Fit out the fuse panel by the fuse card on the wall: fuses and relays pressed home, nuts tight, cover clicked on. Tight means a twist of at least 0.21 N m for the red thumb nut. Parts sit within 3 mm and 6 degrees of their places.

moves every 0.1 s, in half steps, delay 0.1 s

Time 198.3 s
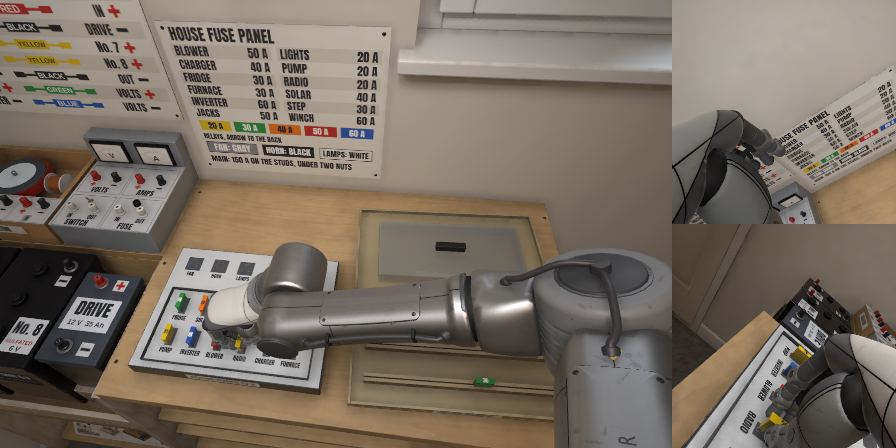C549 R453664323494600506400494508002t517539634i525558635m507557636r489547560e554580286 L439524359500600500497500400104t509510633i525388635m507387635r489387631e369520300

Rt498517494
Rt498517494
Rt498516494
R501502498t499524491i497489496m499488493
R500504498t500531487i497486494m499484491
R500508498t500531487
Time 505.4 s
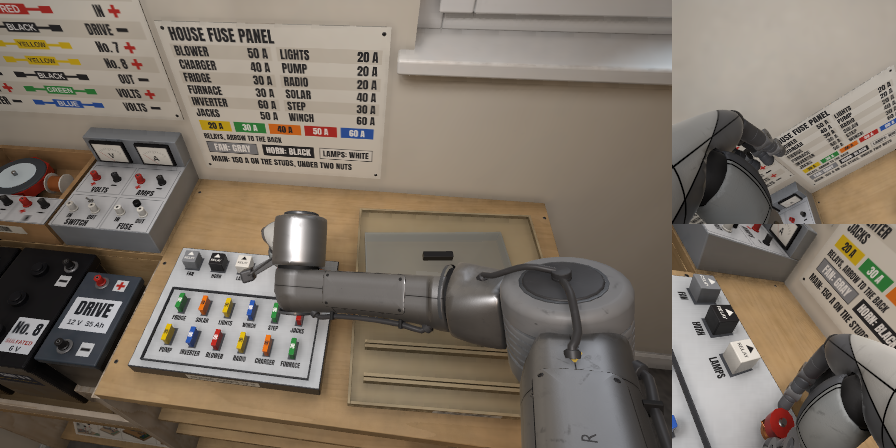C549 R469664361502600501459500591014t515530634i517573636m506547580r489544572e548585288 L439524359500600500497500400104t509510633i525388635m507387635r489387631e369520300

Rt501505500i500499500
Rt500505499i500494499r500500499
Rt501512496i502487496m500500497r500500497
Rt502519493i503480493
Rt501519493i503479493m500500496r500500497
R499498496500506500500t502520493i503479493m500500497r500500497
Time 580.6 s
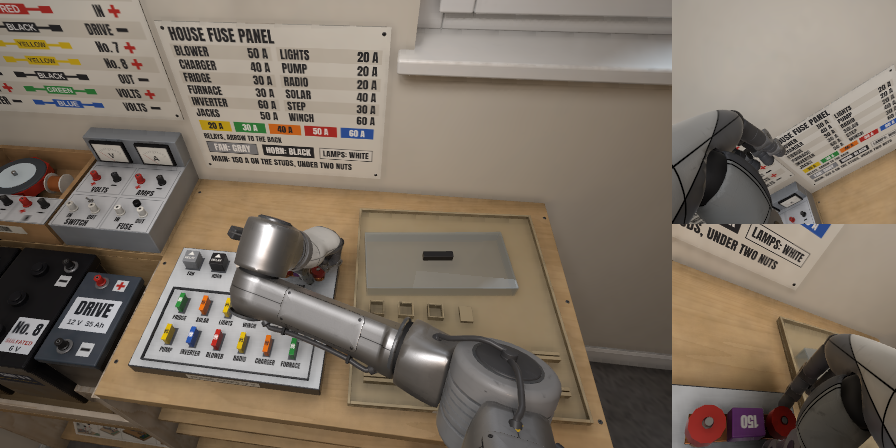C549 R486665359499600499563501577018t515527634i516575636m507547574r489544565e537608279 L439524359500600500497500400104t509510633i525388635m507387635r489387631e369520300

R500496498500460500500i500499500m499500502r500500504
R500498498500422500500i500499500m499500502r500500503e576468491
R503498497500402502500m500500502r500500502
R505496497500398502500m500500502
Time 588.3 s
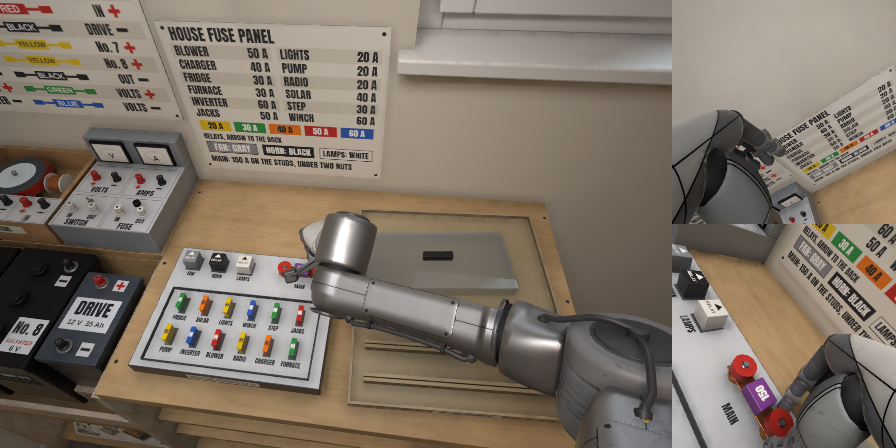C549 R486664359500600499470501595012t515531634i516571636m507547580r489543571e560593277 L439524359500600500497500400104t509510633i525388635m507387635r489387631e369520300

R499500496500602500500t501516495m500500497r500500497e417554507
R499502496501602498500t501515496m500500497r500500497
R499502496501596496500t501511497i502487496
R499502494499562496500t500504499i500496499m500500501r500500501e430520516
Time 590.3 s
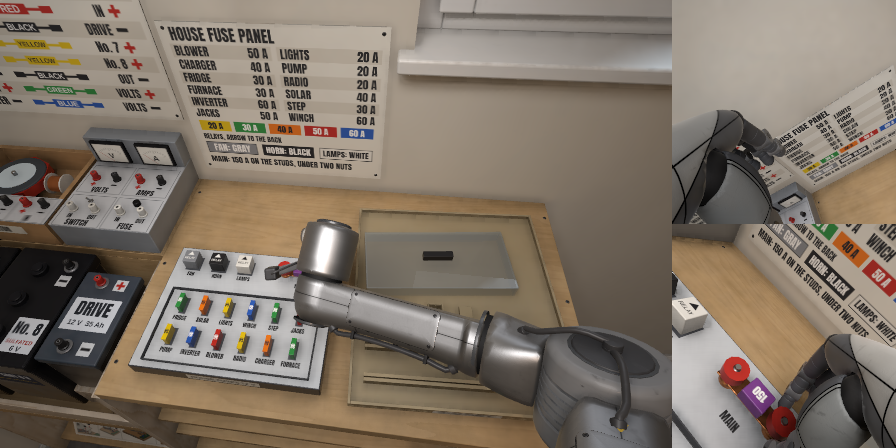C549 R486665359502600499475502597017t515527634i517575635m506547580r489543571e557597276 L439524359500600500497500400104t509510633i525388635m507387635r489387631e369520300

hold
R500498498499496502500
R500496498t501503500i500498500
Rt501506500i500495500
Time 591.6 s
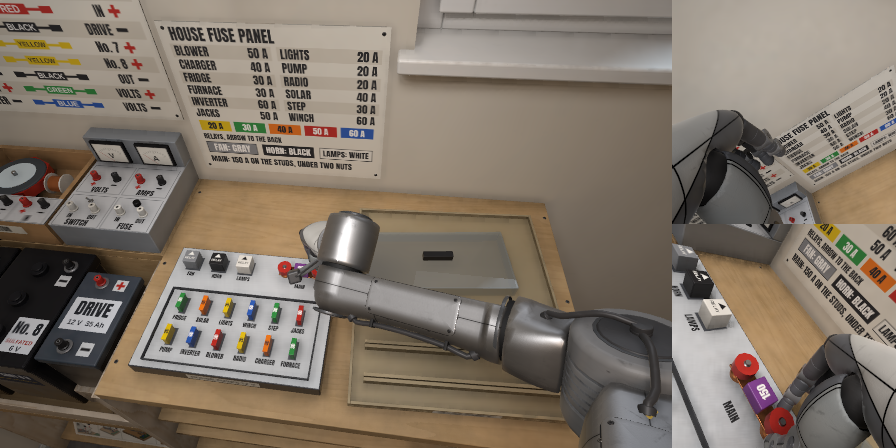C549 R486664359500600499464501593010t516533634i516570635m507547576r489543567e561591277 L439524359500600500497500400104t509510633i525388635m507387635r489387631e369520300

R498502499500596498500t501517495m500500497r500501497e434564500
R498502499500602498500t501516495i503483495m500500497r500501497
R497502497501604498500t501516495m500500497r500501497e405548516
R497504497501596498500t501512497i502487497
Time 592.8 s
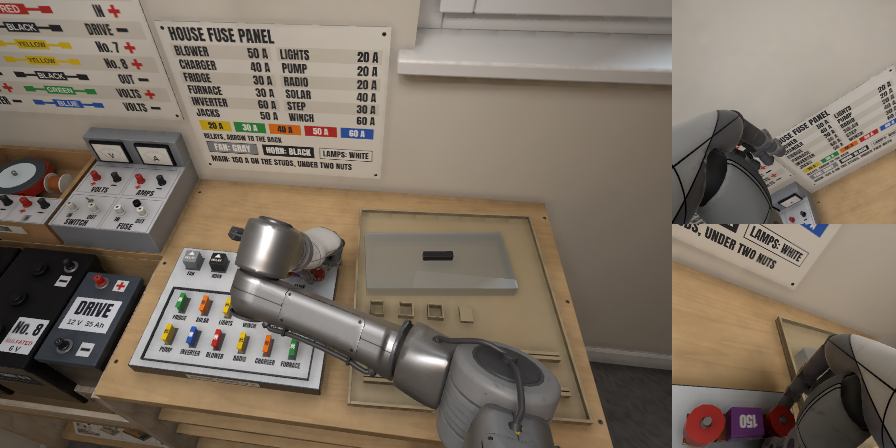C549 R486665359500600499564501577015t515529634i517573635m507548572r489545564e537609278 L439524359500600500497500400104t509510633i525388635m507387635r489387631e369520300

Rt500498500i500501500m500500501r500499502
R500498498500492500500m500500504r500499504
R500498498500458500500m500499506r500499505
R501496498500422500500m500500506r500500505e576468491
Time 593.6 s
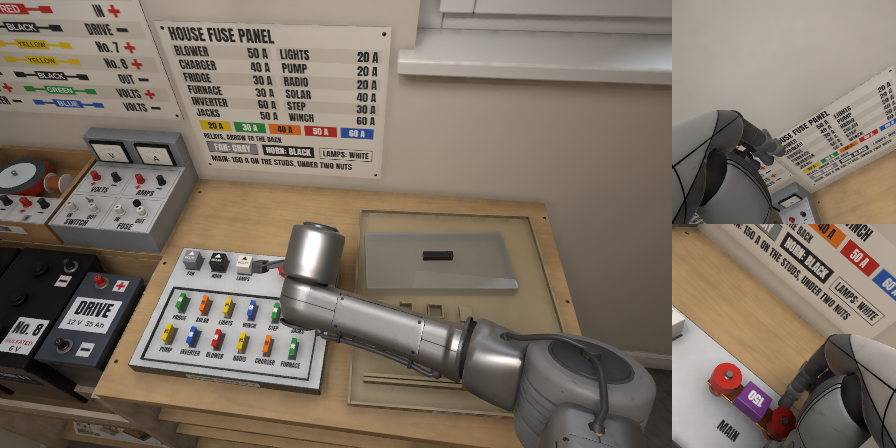C549 R486665359501600498494502600018t515527634i517575635m507547579r489544571e553601276 L439524359500600500497500400104t509510633i525388635m507387635r489387631e369520300

R502494500501440504500t500501500r500500501
R502494500501478504500t501504500i500497500
hold
Rt501504500i500497500
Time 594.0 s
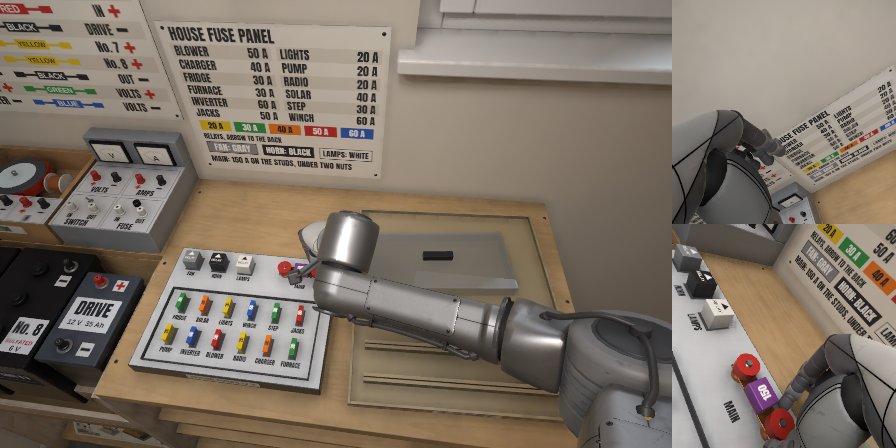C549 R486664359501600499459501591015t515529634i517574635m507547580r489544572e561591277 L439524359500600500497500400104t509510633i525388635m507387635r489387631e369520300

R500498498500500500500t501504500i500496500
R500500498
Rt500499500i500496500
Rt500503499i500497499r500500499
Rt501510497i501491497m500500498r500500497
Rt502517495i502486495m500500496
R499498496500506500500t501517495i502485496r500500497
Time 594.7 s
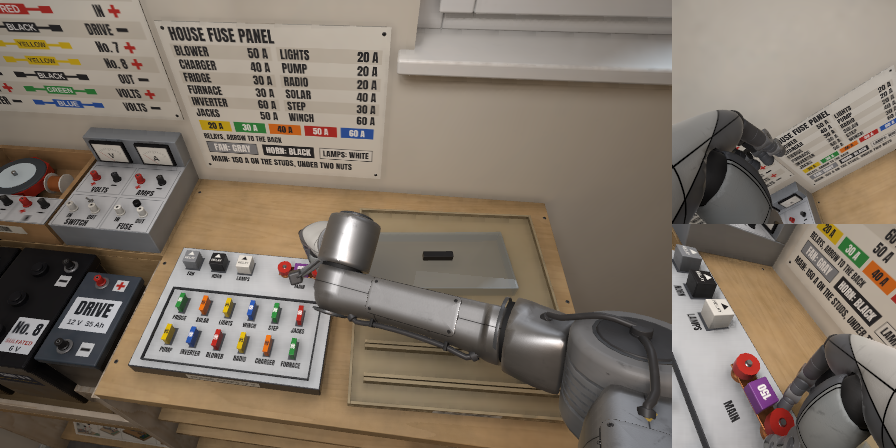C549 R486664359500600499459501591010t516532634i517570635m507547579r489544570e561591277 L439524359500600500497500400104t509510633i525388635m507387635r489387631e369520300

R499498496500540500500t501516495m500500497r500500497
R500500498500578500500t501515496m500500497r500500497e456552497
R498500499500598500500t501515496m500500497r500500497
R498502499500602498500t501515496m500500497r500501497
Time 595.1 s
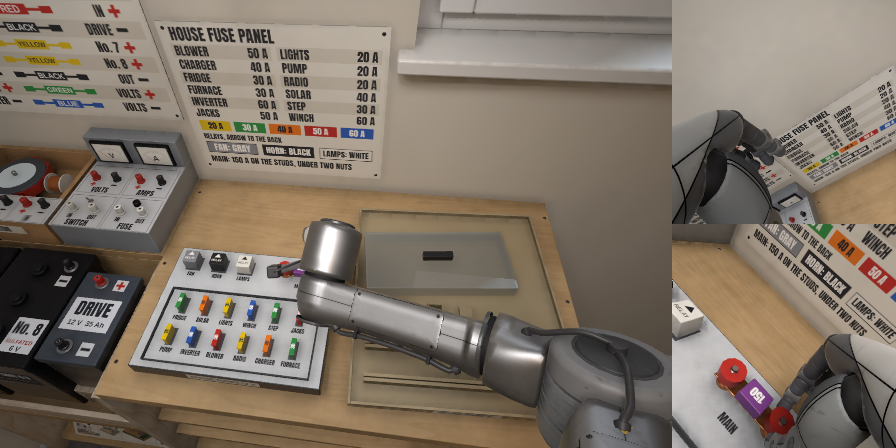C549 R486664359499600499495501600009t516533634i517570635m507547574r489544566e557597276 L439524359500600500497500400104t509510633i525388635m507387635r489387631e369520300

R498502499500604498500t501515495m500500497r500501497e403548516
R500502498499596496500t500512497i501489497r500500498
R499502496501560496500t500504499i500496499m500500501r500499501
R499502496501524496500t500499500i500501500r500499502
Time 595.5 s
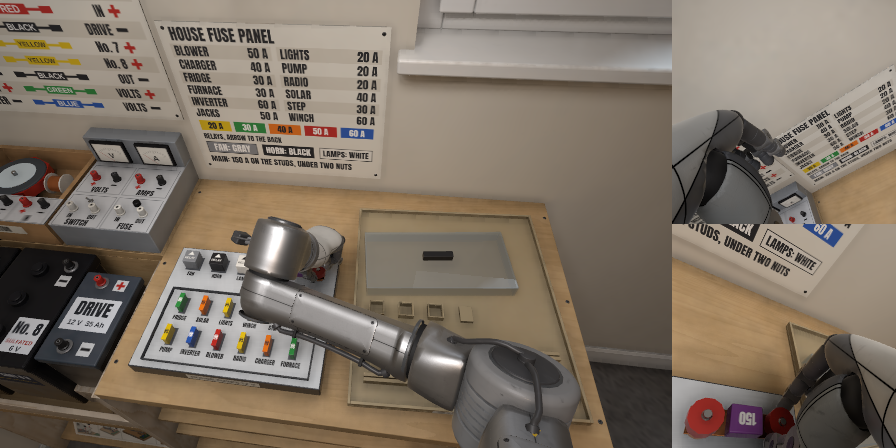C549 R486664359498600499560502580009t516533634i517570635m507547571r489544563e540607278 L439524359500600500497500400104t509510633i525388635m507387635r489387631e369520300

hold
Rt500499500i500501500
R500500498500500500500t500499500
Rt499498500i500502500
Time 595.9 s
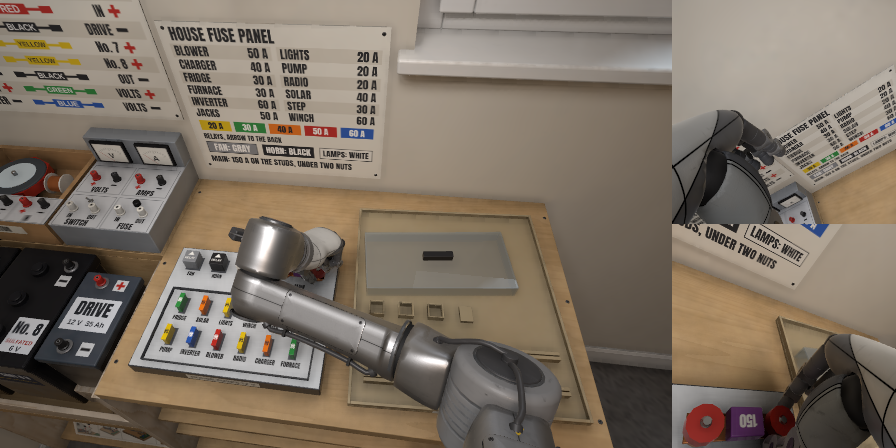C549 R486665359499600499564501577012t515531634i517572635m507547573r489544565e537609278 L439524359500600500497500400104t509510633i525388635m507387635r489387631e369520300

Rt499497500
Rt500498500
Rt500498500m500500502r500500503
R500496498500492500500t500498500m500500505r500500504
R500496498500458500500m500500506r500500505
R501496498500422500500e574468492
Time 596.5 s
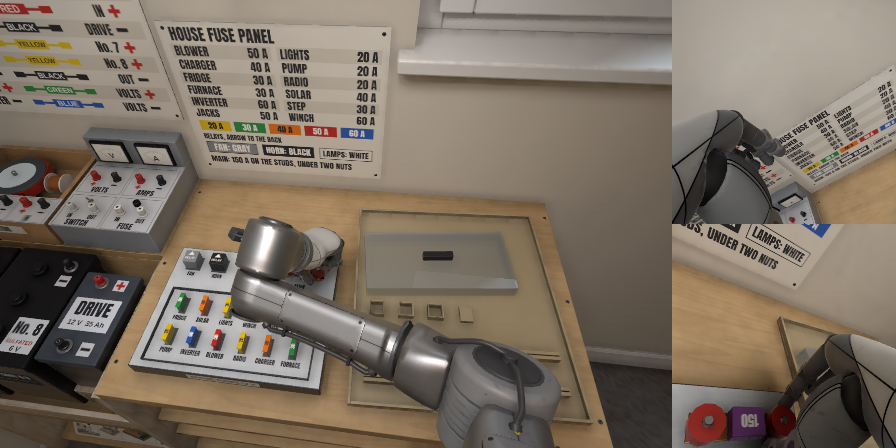C549 R486665359499600499562501578016t515528634i517574635m507547575r489543567e537608278 L439524359500600500497500400104t509510633i525388635m507387635r489387631e369520300

R503496497500404500500r500500502
R503494497500398502500i499500500m500500501
R501494498499396502500r500500501e572438500
R501494498499404502500
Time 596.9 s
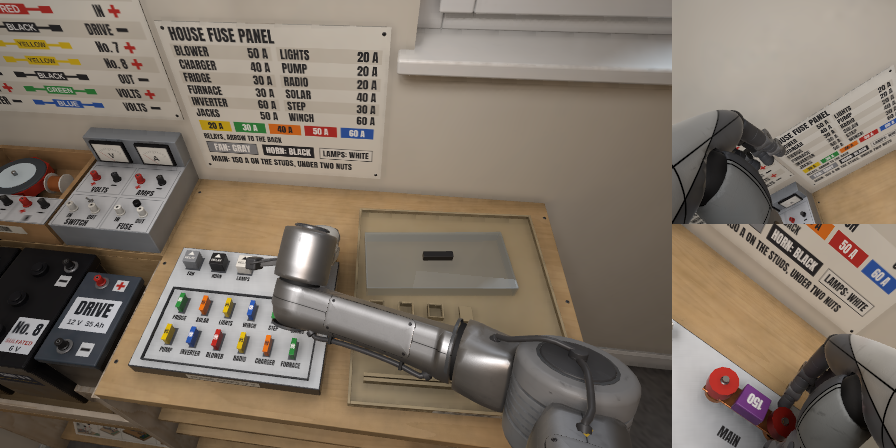C549 R486665359501600499503501600017t515527634i517574635m507547579r489543571e553601276 L439524359500600500497500400104t509510633i525388635m507387635r489387631e369520300

R502492500501440504500
Rm499500501
hold
hold
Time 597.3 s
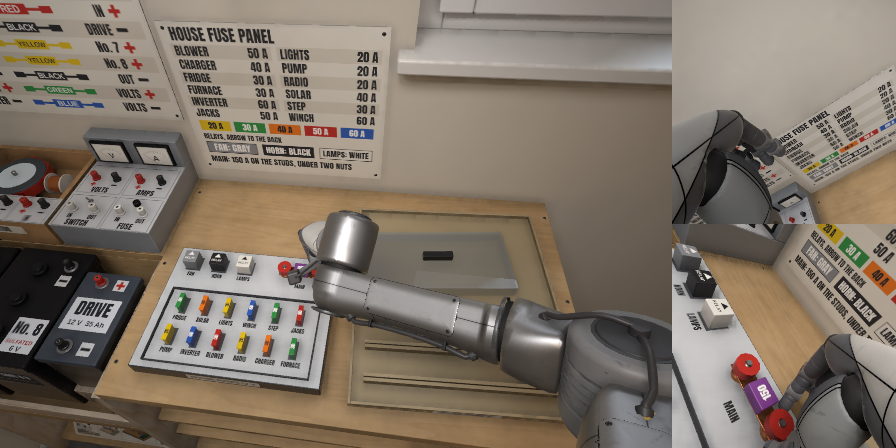C549 R486664359501600499459501591017t515527634i516574635m507547580r489543571e561591277 L439524359500600500497500400104t509510633i525388635m507387635r489387631e369520300

hold
R500500498t500501500i500499500
Rt500504500i500495500
hold
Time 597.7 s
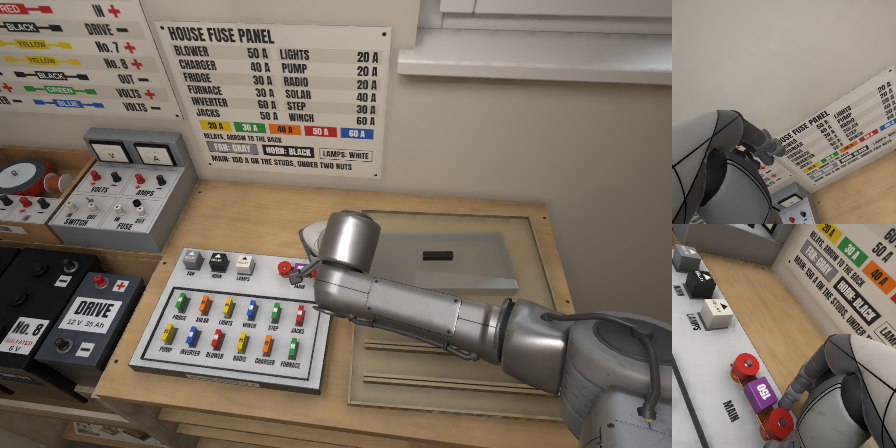C549 R486664359500600499459501591017t515528634i516574635m506547580r489543571e561592277 L439524359500600500497500400104t509510633i525388635m507387635r489387631e369520300

Ri500495500
R499498496t500499500i500499500
Rt500506499i501493498m500500499r500500499
Rt501512497i502486496m500500497r500500497
Rt501516496i502482495m500500496
R499498496500506500500t501515496r500500497
R499498496500540500500t501515496i503483495m500500497r500500497e479528497
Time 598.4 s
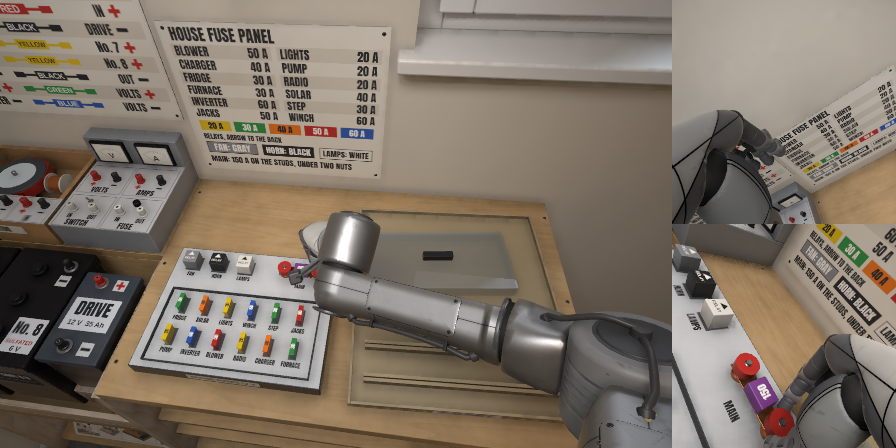C549 R486664359500600499459501591011t515532634i516571635m506547578r489544569e561592277 L439524359500600500497500400104t509510633i525388635m507387635r489387631e369520300

R499500496500578500500t501515496m500500497r500500497
R497500497500598500500t501515496m500500497r500500497
R497502497500602498500t501515496m500500497r500501497e416556511
R497502497500602498500t501514496m500500497r500501497
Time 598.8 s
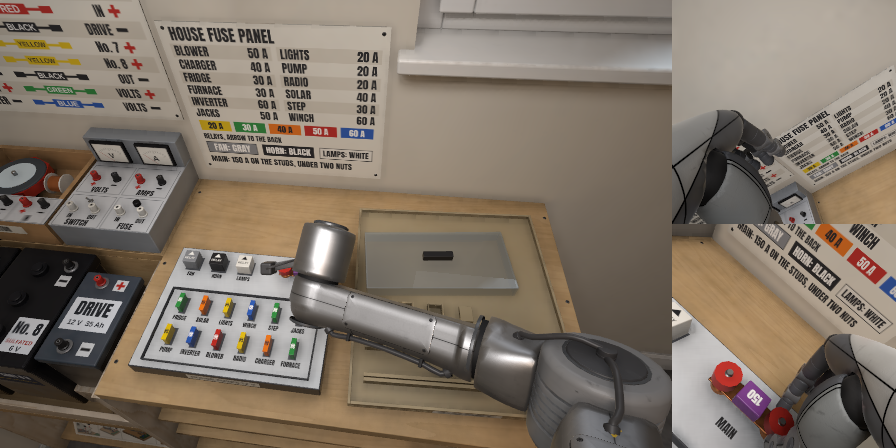C549 R486664359499600499504501600010t516532634i517570635m507547574r489544565e554601275 L439524359500600500497500400104t509510633i525388635m507387635r489387631e369520300

R497502497501596496500t501511497i501487496r500500498
R497502495501562496500t500504499i500496499m500500501r500499501
Rt500500499i500501500m500500502r500499502
R499502496500504498500t500499500
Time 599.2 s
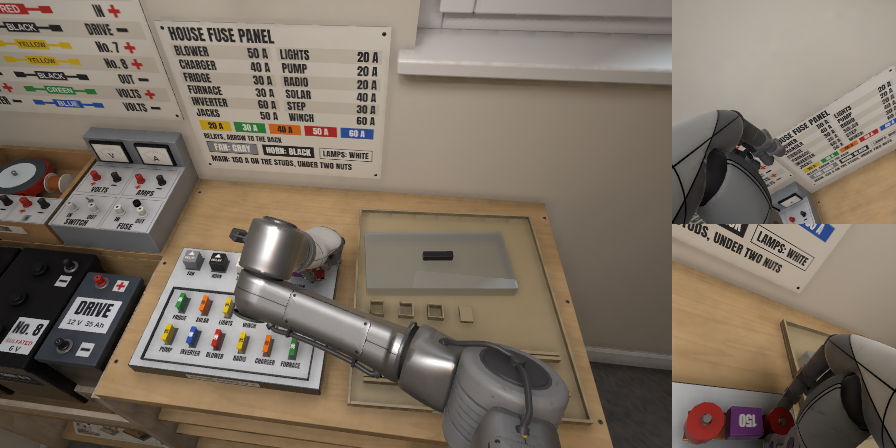C549 R486665359499600499562501578010t516532634i517571635m507547571r489544563e537609278 L439524359500600500497500400104t509510633i525388635m507387635r489387631e369520300

R501500496t500499500i501500500
Rt499498500i501500500
Rt499497500i500502500
hold
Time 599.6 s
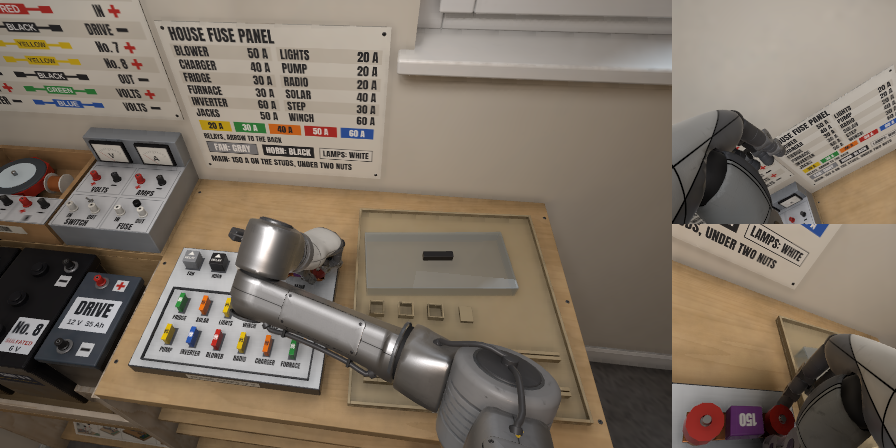C549 R486665359499600499564501577013t515531634i518573636m507547573r489543565e537609278 L439524359500600500497500400104t509510633i525388635m507387635r489387631e369520300

R498498499500494500500e503490505
R500496500500460500500m500500501r500500501
R500496500500422500500m500500502r500500502
R503496497500402502500i500499500e588458488
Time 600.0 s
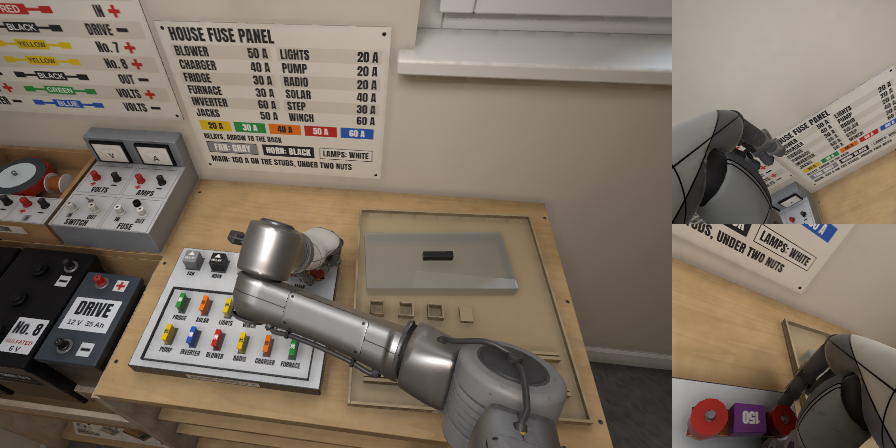C549 R486665359500600499554501584016t515528634i517575636m507547573r489543565e540607278 L439524359500600500497500400104t509510633i525388635m507387635r489387631e369520300

R503494497500398502500t500499501i499499500m500500503r500500503
R501492498499398502500i499500500r500500504
R500494498499404502500m500500502e552432512
R500494500501440504500t500499500m500500502r500500503
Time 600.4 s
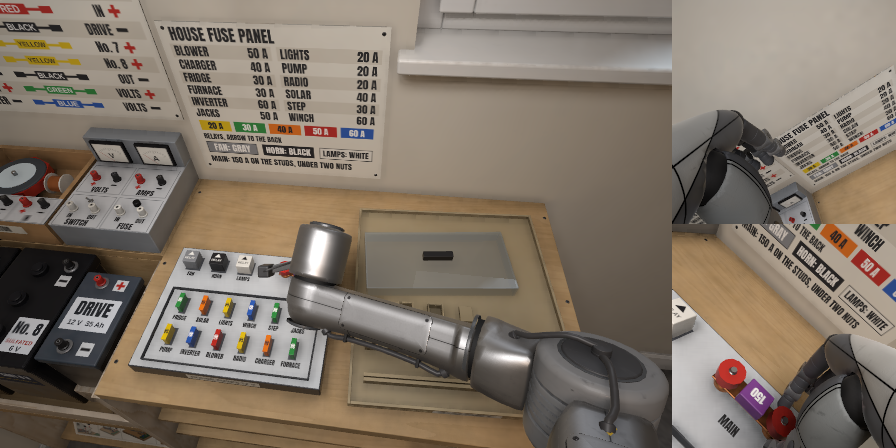C549 R486665359502600498485502599017t515527634i517575636m507547576r489543568e556597276 L440524359500600500497500400104t509510633i525388635m507387635r489387631e369520300

R502494500501478504500m500500502
Rm500500502
Rt501503500i500497500m500501502
Rt501505500i500494500
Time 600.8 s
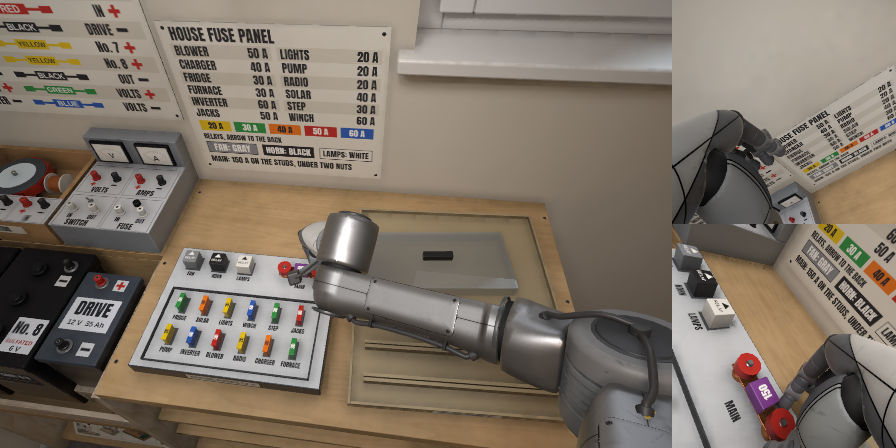C549 R486664359501600499459501591018t515527634i517575636m507546578r489543571e561591277 L439524359500600500497500400104t509510633i525388635m507387635r489387631e369520300

Rt501505500
Rt501505500i500493500m500500501
Rt500500499i500497499
Rt501506498i501491497m500500499r500500499
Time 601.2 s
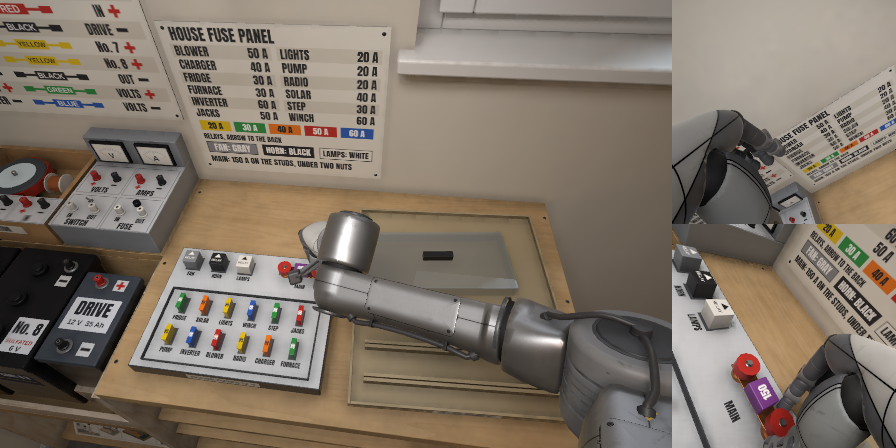C549 R486664359500600499459501591012t515530634i516571636m507547580r489543571e561591277 L439524359500600500497500400104t509510633i525388635m507387635r489387631e369520300

Rt501513496i502485495m500500496r500500497
Rt502518495i503481494
R499498496500506500500t501514497i502485496m500500497r500500497
R499498496500540500500t501514497m500500497r500500497
R499500496500578500500t501514497m500500497r500500497
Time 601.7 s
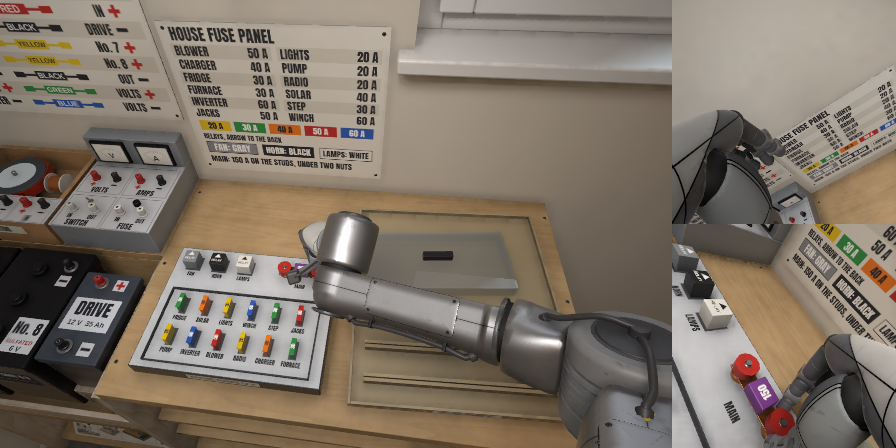C549 R486664359500600499463501593010t516532634i517570636m507547576r489543568e561592277 L439524359500600500497500400104t509510633i525388635m507387635r489387631e369520300

R500500498500598500500t501515496i502483495m500500497r500501497e434562500
R500502498500602498500t501515495i503481494m500500497r500501497
R500504498501602496500t501515495m500500497r500501497
R499504496501596496500t501512497i502486496e402536519
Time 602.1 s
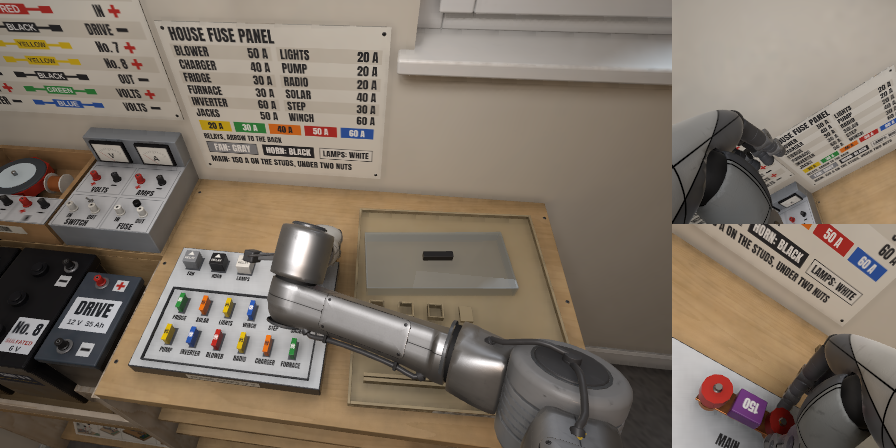C549 R486664359498600499532502595010t516533634i517570636m507547572r489544564e550604276 L439524359500600500497500400104t509510633i525388635m507387635r489387631e369520300

R499502494500562498500t500504499i500496499m500500501r500500501
Rt500500501i499501500m500500502
Rt500499500
R501502496t500499500i499500500
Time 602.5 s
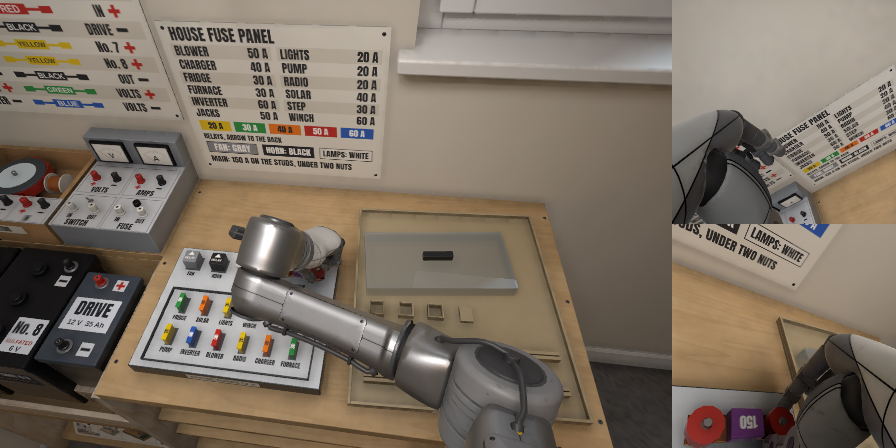C549 R486665359498600499564502577012t515532634i517572636m507547572r489544564e537608278 L439524359500600500497500400104t509510633i525388635m507387635r489387631e369520300

R499500496500500498500t500499500i500501500
Rt499497500i500502500
R500498498t499496500i500503500
hold
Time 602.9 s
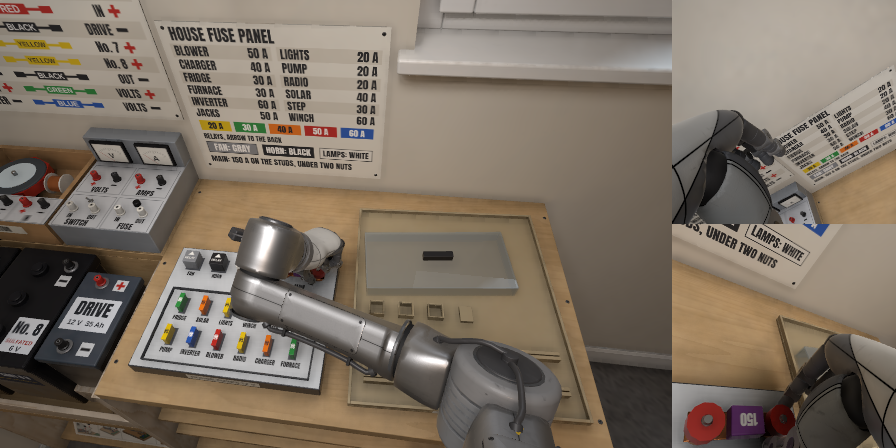C549 R486665359499600499564501577015t515530634i516574636m507547573r489544564e537609278 L439524359500600500497500400104t509510633i525388635m507387635r489387631e369520300

Rm500500501r500499501
R500498498500494500500i500499500m500500502r500499504
R500496498500458500500m500501504r500499505
R500496498500422500500r500500505
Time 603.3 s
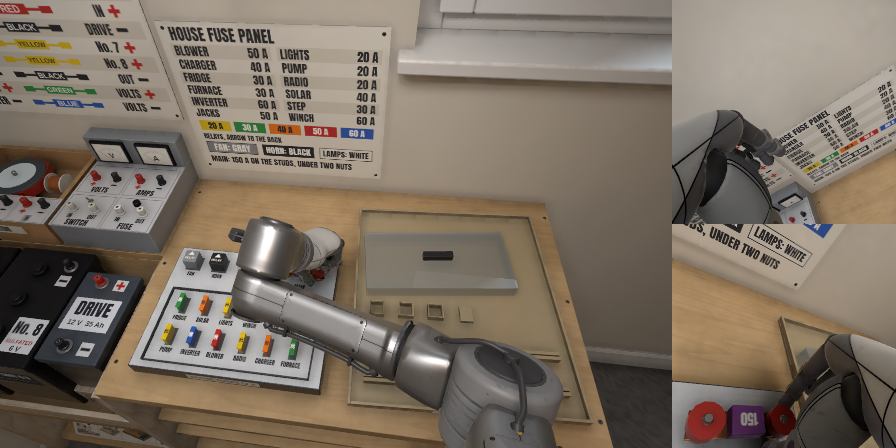C549 R486665359499600499559501580018t515527634i516576636m507547574r489543567e537608278 L439524359500600500497500400104t509510633i525388635m507387635r489387631e369520300

R504496499500404502500i500499499m500500502e588456488
R503496497500398502500m499500502r500500502
R503494497500396502500
R501494498501404504500m500500502e554432509
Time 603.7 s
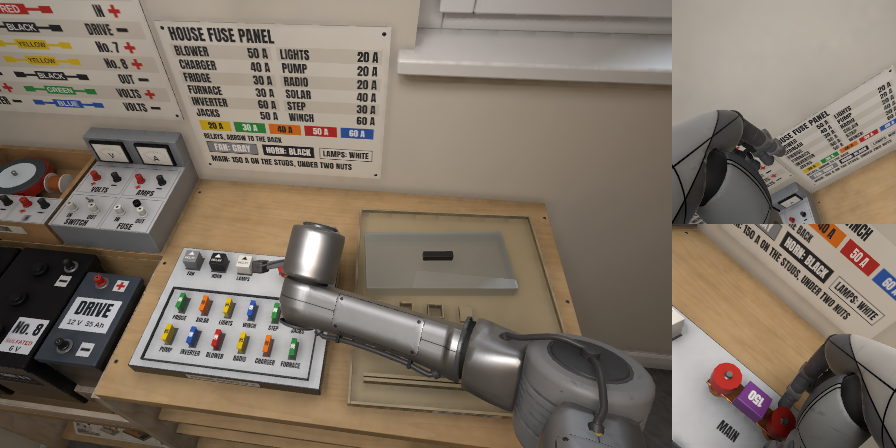C549 R486665359502600498494502600018t515527634i517574635m507548577r489543571e553601276 L439524359500600500497500400104t509510633i525388635m507387635r489387631e369520300

R502492500501440504500m500500502
hold
R500498498499496502500m500499501
Rt500502500
